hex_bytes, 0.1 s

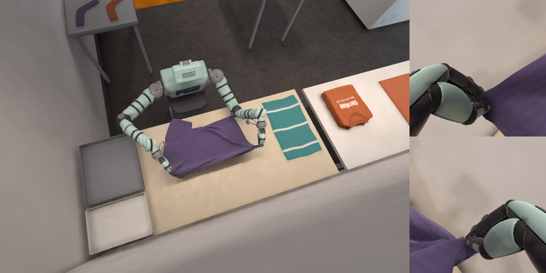R -176 1204 213, 35 82 -46, 49 -58 -65, 0, tips 15 39 102, 18 44 105, 6 43 104. L 391 1198 381, 7 82 -57, -10 57 81, 0, tips 16 -36 103, 19 -48 106, 7 -45 105. Base. Camera 1430, 2 94 34, 100 -3 0

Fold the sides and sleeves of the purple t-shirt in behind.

800800800800800800FFF800800800800800800800800800800800800800800800FFF800800800800800800800800800800800800
